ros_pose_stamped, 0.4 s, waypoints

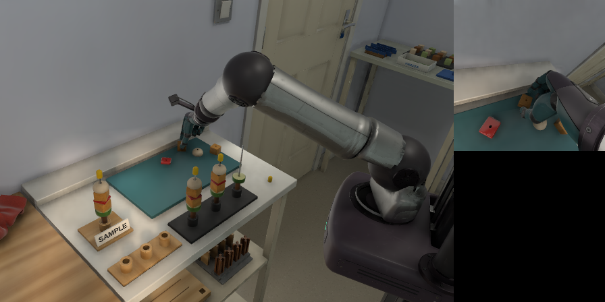R 660 -193 45, 27 15 -95, 50 -87 0, 23, tips 15 21 124, 15 73 125, 6 43 74, -10 40 66, -21 39 59. Camera 158 738 710, 29 -78 -55, -91 -40 9
pose: {position: {x: 0.6596, y: -0.1926, z: 0.0449}, orientation: {x: -0.955, y: -0.255, z: -0.149, w: 0.039}}
gripper: {position: 0.0226}
thumb: {thumb_x: 0.0151, thumb_y: 0.0207, thumb_z: 0.1240}
index: {index_x: 0.0148, index_y: 0.0730, index_z: 0.1253}
middle: {middle_x: 0.0063, middle_y: 0.0435, middle_z: 0.0739}
ring: {ring_x: -0.0098, ring_y: 0.0404, ring_z: 0.0659}
little: {little_x: -0.0213, little_y: 0.0390, little_z: 0.0594}

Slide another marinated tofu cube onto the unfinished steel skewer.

pose: {position: {x: 0.6592, y: -0.1934, z: 0.0290}, orientation: {x: -0.955, y: -0.255, z: -0.150, w: 0.039}}
gripper: {position: 0.0126}
thumb: {thumb_x: 0.0153, thumb_y: 0.0268, thumb_z: 0.1239}
index: {index_x: 0.0149, index_y: 0.0643, index_z: 0.1254}
middle: {middle_x: 0.0062, middle_y: 0.0436, middle_z: 0.0738}
ring: {ring_x: -0.0098, ring_y: 0.0406, ring_z: 0.0654}
little: {little_x: -0.0212, little_y: 0.0390, little_z: 0.0595}
